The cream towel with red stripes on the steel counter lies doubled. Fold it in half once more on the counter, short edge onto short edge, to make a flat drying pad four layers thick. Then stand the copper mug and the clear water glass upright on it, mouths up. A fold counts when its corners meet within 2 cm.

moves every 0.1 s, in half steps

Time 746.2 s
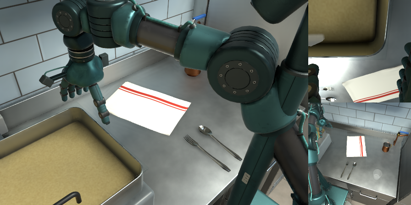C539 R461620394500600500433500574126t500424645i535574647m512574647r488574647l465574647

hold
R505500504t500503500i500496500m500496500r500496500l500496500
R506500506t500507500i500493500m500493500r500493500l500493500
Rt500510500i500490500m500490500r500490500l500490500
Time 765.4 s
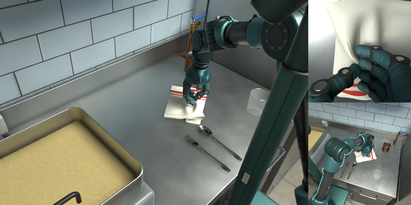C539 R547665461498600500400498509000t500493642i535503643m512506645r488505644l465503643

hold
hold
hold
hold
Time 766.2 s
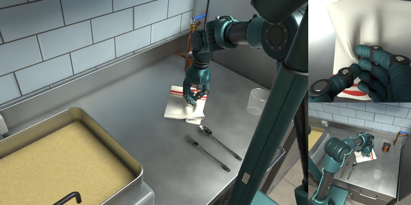C539 R547665461498600500400498509000t500493642i535503643m512506645r488505644l465503643

Rt500488503i500513504m500511502r500513503l500512503
Rt500482503i500515503m500517502r500518503l500514503
Rt500485501i500513501l500513501
Rt500487500i500512500m500511500r500510500l500513500
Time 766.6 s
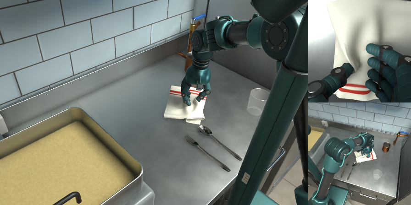C539 R547665461498600500400498509025t500479645i535519646m512521647r488522647l465519647

Rt500488500i500512500m500509500r500509500l500512500
Rt500488500i500512500m500510500r500510500l500512500
Rt500487500i500512500m500511500r500511500l500512500
Rt500488500i500511500m500511500r500511500l500511500
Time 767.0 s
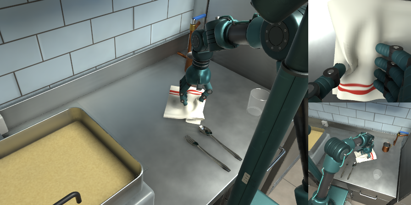C539 R547665461498600500400498509048t500466645i535533646m512533647r488533647l465533647

hold
hold
hold
hold
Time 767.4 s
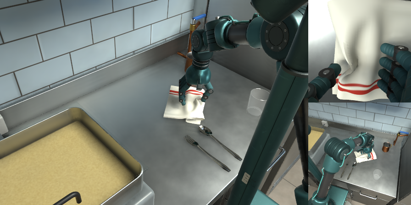C539 R547665461498600500400498509060t500460645i535538646m512539647r488539647l465538646

hold
hold
Rt500499500
hold
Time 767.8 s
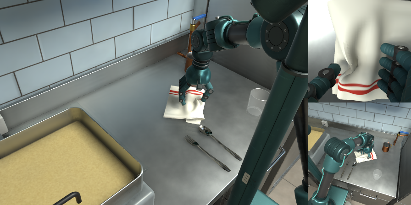C539 R547665461498600500400498509061t500460645i535539646m512539647r488539647l465538646

R500490500
R500478500
R498464501
R498458501
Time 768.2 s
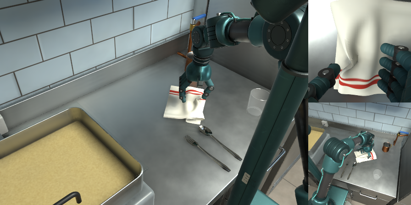C539 R547660461498600500400498509061t500459645i535539646m512539647r488539647l465538646

R497458499
R497466499
R497480499
hold
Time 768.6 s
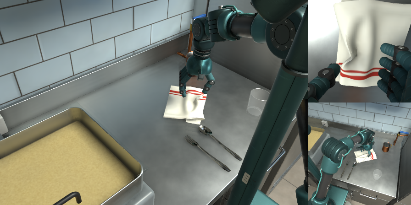C539 R546655461498600500400498509061t500459645i535539646m512539647r488539647l465538646

hold
hold
R498514501500504500500
R494528501500508500500
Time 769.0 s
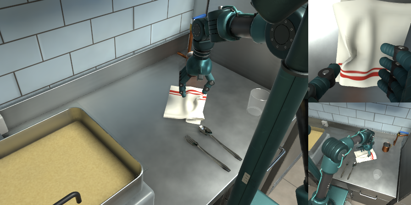C539 R546655461498600500401498510061t500459645i535539646m512539647r488539647l465538646

R491546501500514500500
R491556501501514502500
R494554501501510502500
R497542502
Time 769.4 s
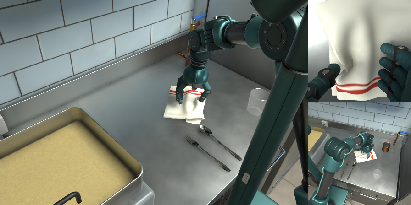C539 R544666462497600501402497518061t500459645i535539646m512539647r488539647l465538646

R500532500
R500524500
R500514500
hold
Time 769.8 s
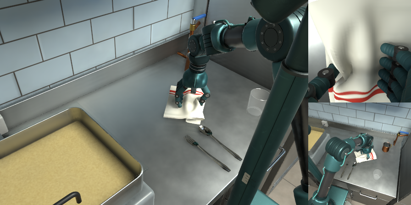C539 R544669462497600501402497519061t500459644i535539646m512539647r488539647l465538646

hold
R497506502t500498500i500502500m500502500r500502500l500502500
R492506502t500494500i500505500m500505500r500505500l500505500
R490506503t500489500i500509500m500508500r500508500l500509500
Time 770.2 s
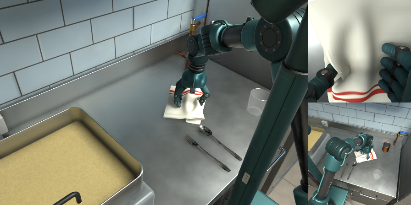C539 R544669462498600501402498519065t500457644i535540647m512540647r488540647l465540647

R489504504t500486500i500511500m500510500r500510500l500511500
R491504505t500482499i500511500m500511500r500511500l500512500
R491504505t500480498i500511500m500512500r500512500l500511500
R491504505t500478497i500511500m500512500r500512500l500511500
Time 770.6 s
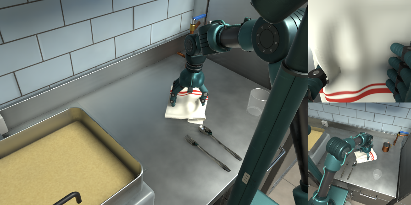C539 R542670463498600501402497518093t500442644i535553647m512553647r488553647l465554647

R491504505t500478496i500512500m500512500r500512500l500511500
R491502505t500482496i500511500m500511500r500511500l500511500
R490500503500500500500t500486496i500512499m500511499r500510499l500509500
R489500504t500494500i500507501m500510500r500508500l500510500
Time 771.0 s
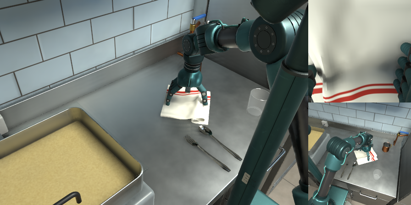C539 R540670464497600501402497518126t500422641i535568647m512568647r488567647l465567647

R489500504t500501503i500506500m500506500r500507500
R490500506r500504500
R489500504t500504503
R489502504
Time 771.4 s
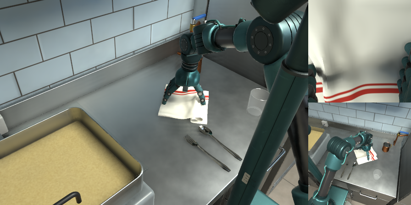C539 R537670465498600501402498518126t500421643i535574647m512574647r488574647l465574647

R490502503t500503502
R491502505t500504502
R491500505
R489502504t500505503
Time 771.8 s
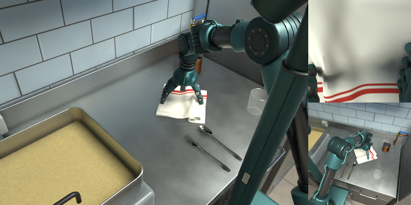C539 R536670465498600501402498518126t500422644i535574647m512574647r488574647l465574647

R489502504500500500500
R489502504
R491502505t500505502
R489502504t500505502
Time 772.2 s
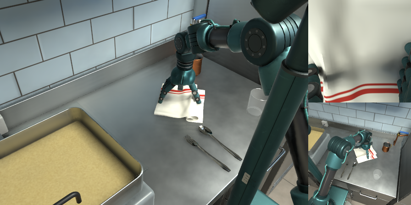C539 R534670466499600500402499519126t500424645i535574647m512574647r488574647l465574647

R489502504
R489504504
R490504503
Rt500503501
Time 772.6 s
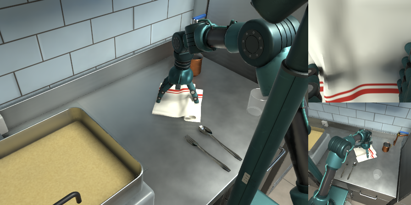C539 R532670467499600500402499519126t500424645i535574647m512574647r488574647l465574647

hold
Rt500503501
hold
hold
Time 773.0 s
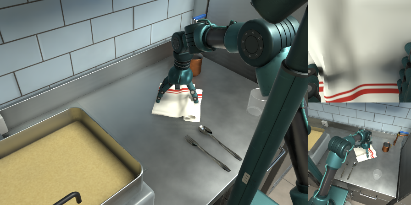C539 R532670467499600500402499519126t500424645i535574647m512574647r488574647l465574647

R500488500t500504500i500497500m500497500r500496500l500496500
R498472501t500507500i500493500m500493500r500493500l500493500
R495462503t500509500i500491500m500491500r500490500l500491500
R489464502t500510499i500490499m500490499r500490499l500490499
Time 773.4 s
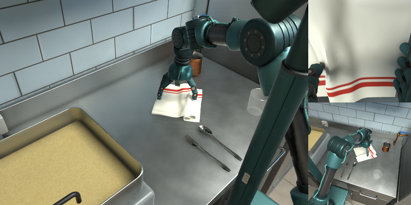C539 R531665467498600501402498518115t500432645i535565647m512565647r488565647l465565647

R485476502t500509499i500490499m500490499r500490499l500490499
R482486501t500508500i500489500m500490500r500490500l500490500
R480496502t500506499i500489500m500490500r500490500l500490500
R478498501t500506499i500489500m500489500r500489500l500489500
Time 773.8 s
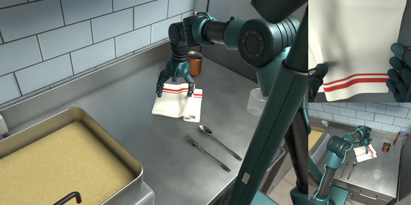C539 R528662467498600501402498518096t500439645i535554647m512554647r488554647l465554647

R476500502499500503500t500507499i500489500m500488500r500489500l500488500
R478500501t500508500i500489500m500488500r500488500l500488500
R479500503t500509500i500488500m500488500r500488500l500489500
R478500501t500510500i500488500m500489500r500488500l500489500
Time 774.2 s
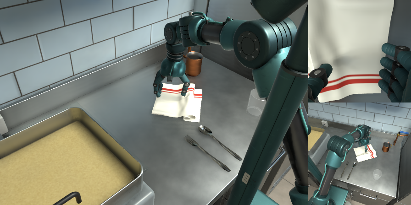C539 R524662468497600500402497518076t500446645i535540646m512540647r488540647l465540647

R478500501501500502500t500511500i500488500m500489500r500488500l500488500
R478500501t500512500i500488500m500488500r500488500l500488500
R477500504t500511500i500488500m500488500r500488500l500488500
R479500503t500510500i500489500m500488500r500489500l500488500
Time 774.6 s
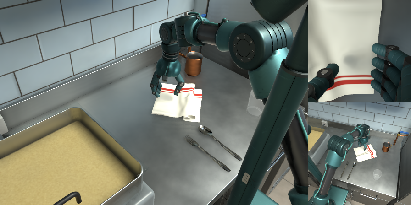C539 R519662468496600501402496519048t500458645i535524647m512525647r488524647l465525647

R487500501t500511500i500495500m500495500r500495500l500495500
Rt500512500i500496500m500495500r500496500l500495500
Rt500512500
Rt500513500m500498500l500498500
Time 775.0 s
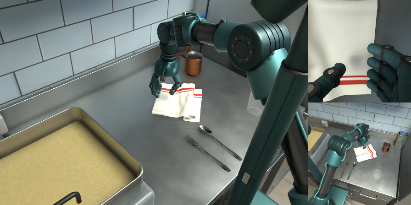C539 R517662468496600501402496518033t500468645i535520647m512519647r488520647l465519647

Rt500502499m500499500r500498500l500499500
Rt500505498i500497499m500498499r500497499l500498499
Rt500503500i500499500m500499500r500499500l500500499
Rt500505500m500501500r500501500l500501500
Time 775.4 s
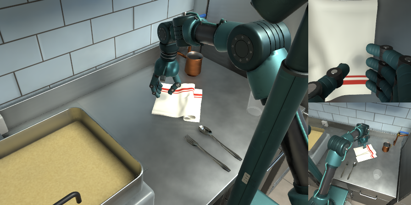C539 R518662468496600501402496518025t500475644i535518646m512518646r488517646l465518646

Rm500501500l500501500
Rt500501500r500501500
Rt500504499i500498500m500498500r500498500l500498500
Rt500501500i500501500m500500501r500499500l500500501
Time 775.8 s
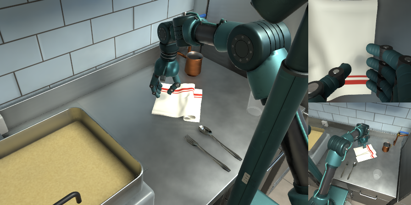C539 R518662468496600501402496518023t500477644i535518646m512518646r488518647l465518646

Rt500502500i500500499m500499500l500501500
Ri500501500m500501500r500501500l500501500
hold
R500502500
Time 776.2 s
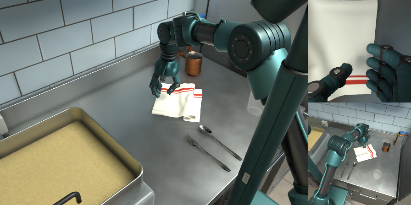C539 R518662468496600501402496518021t500479644i535518646m512518647r488518647l465519646

R500512500
R500524500
R500530500
R500530500
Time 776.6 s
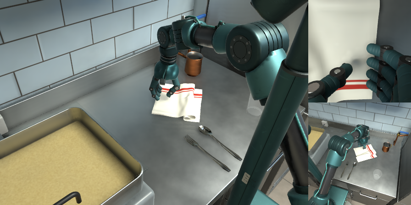C539 R517666468496600501402496518021t500479644i535518646m512519647r488518647l465519646

R500528500
R500522500
R500512500
hold
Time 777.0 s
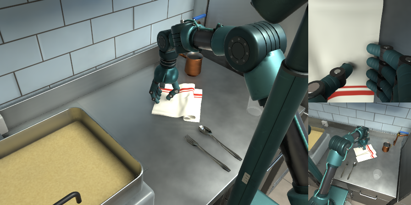C539 R518669468496600501402496518021t500479644i535518646m512519647r488518647l465519646

hold
R487504501
R473504502501498502500t500500501
R462504502
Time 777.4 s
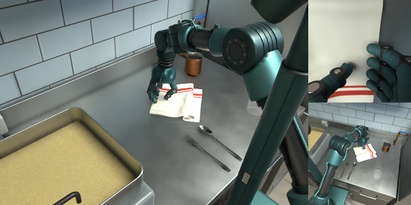C539 R515669469496600501402496518021t500479644i535518646m512519647r488518647l465519646

R457504502
R455506503
R455506503
R460506503
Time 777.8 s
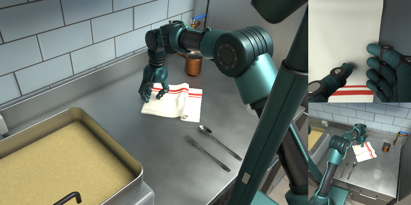C539 R506669469496600501402496518021t500479644i535518646m512519647r488518647l465519646

R464506502
R478506501
R490506499498498501500
hold
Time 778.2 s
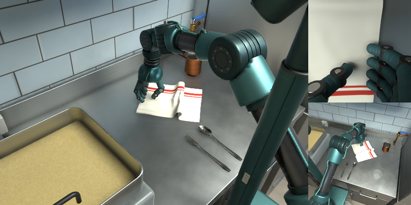C539 R502669469496600501402496517021t500480644i535518646m512519647r488518647l465519646

hold
hold
hold
hold
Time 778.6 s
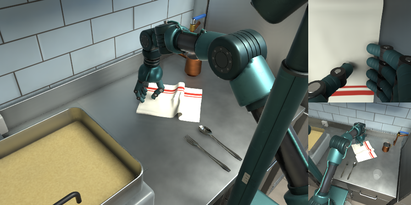C539 R503669469496600500402496517020t500480644i535518646m512519647r488518647l465519646

R489506502
R476506502
R464506505
R459506505
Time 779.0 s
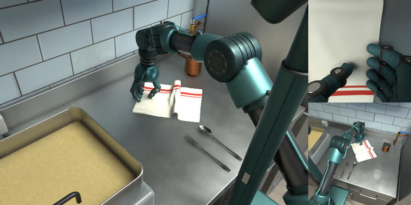C539 R498669470496600500402496517020t500480644i535518646m512519647r488518647l465519646

R456506505t500499501
R455504503
R456506505
R458506504t500499500
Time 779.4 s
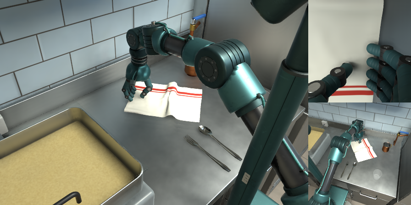C539 R490669471496600500402496517021t500479645i535518646m512519647r488518647l465519646

R461506504
R469506502
R480506502501498502500
hold
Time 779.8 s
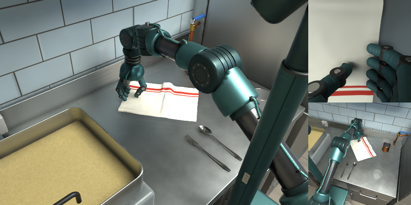C539 R485669471496600501401496516021t500479644i535518646m512519647r488518647l465519646

hold
R500504500500500500500
Rt500501500
hold
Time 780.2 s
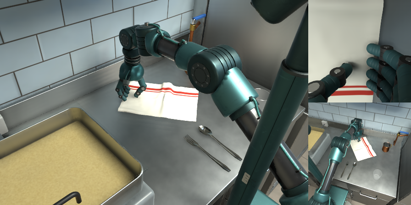C539 R485669471496600501401496516021t500479644i535518646m512519647r488518647l465519646

hold
R495496496
R490488492500502500500
R483488482499502498500
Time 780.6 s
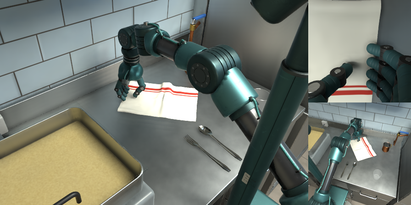C539 R484668470496600501401496517021t500479644i535518646m512519647r488518647l465519646

R477496476500504496500
R479508480
R488514488
R499512498
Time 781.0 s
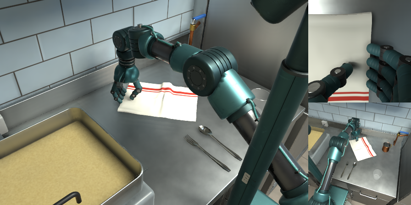C539 R481669467498600501402498518021t500480644i535518646m512519647r488518647l465519646

R499506498
hold
hold
Rt500503500i500497500m500496500r500497500l500497500
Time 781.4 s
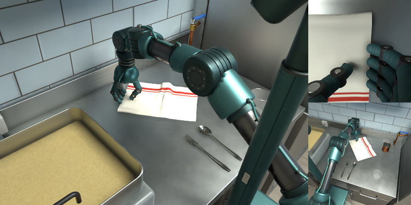C539 R481669467498600501402498518020t500480644i535518646m512519647r488518647l465519646

Rt500505500i500495500m500495500r500495500l500495500
Rm500495500
Rt500504500i500495500m500495500r500495500l500495500
Rt500504500i500495500m500495500r500495500l500495500
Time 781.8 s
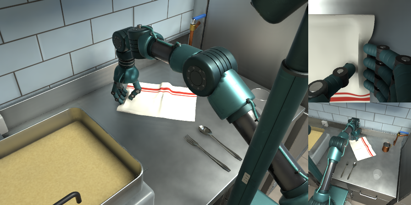C539 R481669467498600501402498518010t500484644i535513646m512513647r488513647l465513647

Rt500504500
Rt500503499i500499499m500498499r500499499l500499499
Rt500507498i500498499m500497499r500498499l500498499
Rt500510497i500497499m500496499r500496499l500497499
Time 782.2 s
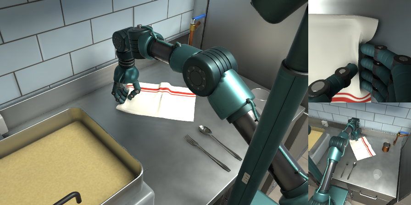C539 R481670467498600501402498518003t500488643i535510646m512509646r488510646l465510646

Rt500509497
Rm500497499l500497499
Ri500498500m500497499r500497499
Rt500503499l500499500
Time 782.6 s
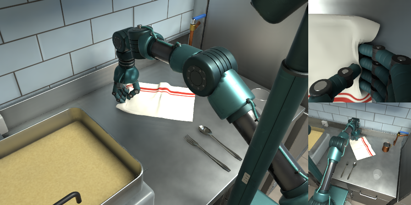C539 R481670467498600501402498518000t500492642i535507645m512508646r488508646l465507645

Rt500501500i500500501m500498500r500498500
Rt500500501r500499500l500501501
Rt500507497i500496498m500494497r500494497l500495498
Rt500507497i500496498m500495497r500494497
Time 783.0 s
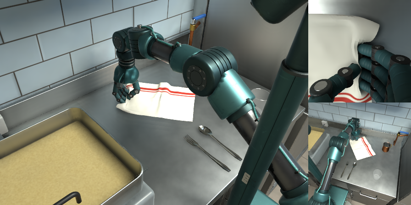C539 R481670467498600501402498518000t500492643i535505645m512507646r488508646l465506645

hold
Ri500498498m500495497r500494497
Rm500494497
Ri500499499
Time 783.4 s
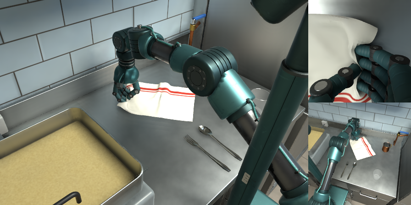C539 R481670467498600501402498518000t500492642i535502643m512507645r488507645l465503643

hold
hold
hold
hold
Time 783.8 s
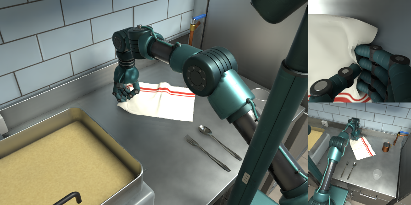C539 R481670467498600501402498518000t500492642i535503643m512507645r488507645l465503643

R506488499499500503500
R512476497
R529470495500500504500
R543476494500500504500m500494497
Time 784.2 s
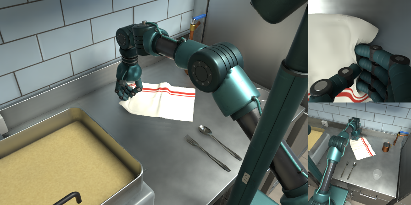C539 R484666466496600501402496518000t500492642i535502643m512507645r488507645l465503643

R558480492501500506500
R562488491501500506500
R566492489
R568496490
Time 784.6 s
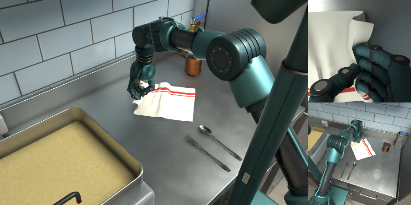C539 R496664464493600501402493518000t500492642i535502643m512507645r488507645l465503643

R569498487501500502500
R568500490
R558500489
R544500493498500501500
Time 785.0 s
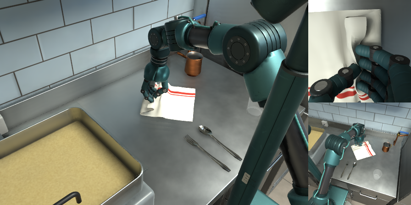C539 R508664462492600502402491518000t500492642i535502643m512507645r488507645l465503643

R525500495
hold
R500500500
hold
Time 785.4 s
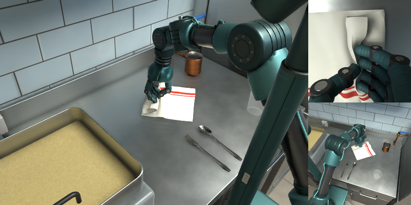C539 R510664462491600501402491518000t500492642i535502643m512507645r488507645l465503643

hold
R500500500
hold
R509500499
